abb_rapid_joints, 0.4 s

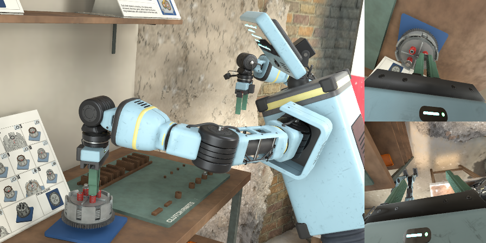R joints 136 70 -88 115 -75 105 -139, 417 -359 191, 0 0 -100, 11 -99 0, 100. L joints 132 78 -98 74 -89 98 -162, 459 624 124, 0 0 -100, -38 92 0, 9. Torso joints 412. Base. Camera -226 1566 602, 42 -88 -24, -89 -45 9
T_ROB_R: MoveAbsJ [135.5,70.2,-88.2,115.0,-74.9,105.1,-139.4], vmax, fine, tool0;
T_ROB_R: g_MoveTo 100.2;
T_ROB_L: MoveAbsJ [131.8,77.9,-97.5,73.7,-88.9,98.2,-161.7], vmax, fine, tool0;
T_ROB_L: g_MoveTo 9.0;
Set_torso [411.7];
Set_base [0.0,0.0,0.0];

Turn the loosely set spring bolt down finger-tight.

T_ROB_L: MoveAbsJ [131.7,78.0,-97.6,73.8,-88.9,98.1,-161.6], vmax, fine, tool0;
T_ROB_L: g_MoveTo 19.0;
